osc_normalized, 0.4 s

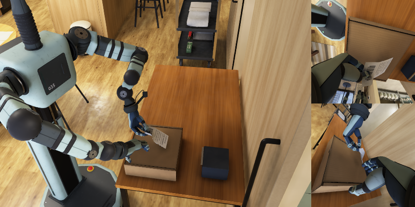R 501 -14 954, 6 24 -97, 28 93 25, 66, tips 12 0 105, 18 79 105, 3 79 105, -10 79 102. L 477 114 952, 91 -19 -36, 39 13 91, 0, tips 12 -33 104, 16 -41 105, 3 -43 105, -11 -39 102. Base. Camera 977 -616 1869, -40 65 -65, 87 50 -4

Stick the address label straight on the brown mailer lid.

[0.000, 0.000, 0.000, 0.000, 0.000, 0.000, -0.64, 0.000, 0.000, 0.000, 0.000, 0.000, 0.000, 0.000, 0.000, 0.000, 0.000, 0.000, 0.000, -0.052, -0.011, -0.018, 0.000, 0.000, 0.000, 1.00, 0.000, 0.000, 0.000, 0.000, 0.000, 0.000, 0.000, 0.000, 0.000, 0.000, 0.000, 0.000, 0.000, 0.000, 0.000]
